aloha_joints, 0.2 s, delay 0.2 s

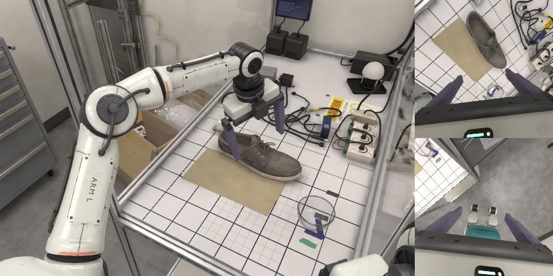R joints 130 -1 -79 62 -56 115 -105, 371 35 337, 0 0 -100, 0 -100 0, 128. L joints -26 135 2 61 141 -74 84, 502 577 190, 22 4 -97, 95 22 22, 128. Torso joints 280. Camera 214 -6 770, 19 73 -66, 96 -27 -2
[-0.451, 2.359, 0.036, 1.072, 2.464, -1.290, 1.470, 1.00, 2.272, -0.011, -1.376, 1.086, -0.980, 2.009, -1.839, 1.00, 0.280]

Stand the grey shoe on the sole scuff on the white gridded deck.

[-0.521, 2.373, -0.092, 0.964, 2.494, -1.135, 1.749, 1.00, 2.272, -0.011, -1.376, 1.085, -0.979, 2.010, -1.839, 1.00, 0.280]
